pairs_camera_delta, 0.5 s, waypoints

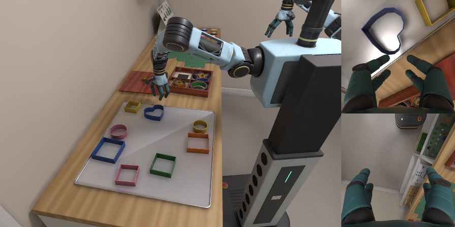R 640 -473 1264, 1 78 63, -100 6 -6, 112, tips 19 -66 131, 19 66 131, -19 66 131, -19 -66 131. L -57 -100 1159, 1 78 63, -63 -49 61, 34, tips 19 25 131, 19 -25 131, -19 -24 130, -19 25 130. Base. Camera 1589, 0 -78 -63

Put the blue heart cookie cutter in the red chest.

R: position x=+0 y=+0 z=+1 rotation rx=+0.1 ry=+0.0 rz=+0.0 | L: position x=-29 y=+57 z=-33 rotation rx=-0.2 ry=+7.5 rz=+6.5 grip=+3 thumb thumb_x=+0 thumb_y=+2 thumb_z=+0 index index_x=+0 index_y=-2 index_z=+0 middle middle_x=+0 middle_y=-2 middle_z=+0 ring ring_x=+0 ring_y=+2 ring_z=+0 | base forward=+0 left=+0 turn_left=+0.0
